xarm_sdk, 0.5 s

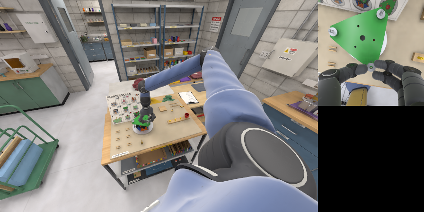R 664 -407 1014, 4 -2 -100, -28 -96 1, 12, tips 0 -19 159, 15 16 160, -15 14 160. Base. Camera 121 -65 1742, 57 -50 -65, -66 -75 0
arm.set_servo_cartesian([664.1, -406.8, 1014.5, 179.5, -2.7, -16.2])
arm.set_gripper_position(65)
arm.move_thumb(0.0, -19.4, 159.2)
arm.move_index(15.2, 15.7, 160.2)
arm.move_middle(-15.2, 13.8, 159.6)
base.move(0.0, 0.0, 0.0)

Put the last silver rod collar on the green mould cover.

arm.set_servo_cartesian([663.6, -406.5, 1004.2, 179.5, -2.8, -16.1])
arm.set_gripper_position(0)
arm.move_thumb(0.0, -14.4, 156.7)
arm.move_index(15.2, 11.2, 157.8)
arm.move_middle(-15.2, 11.6, 158.6)
